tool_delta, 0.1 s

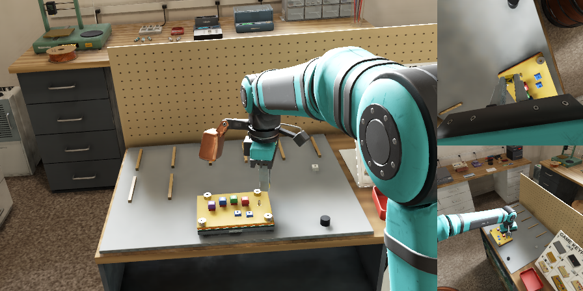R 71 593 875, 0 100 0, -24 0 -97, 17. Base. Camera 1412, -3 49 87, 100 6 0

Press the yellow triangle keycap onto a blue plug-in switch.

R468540501500500485494 B500500500
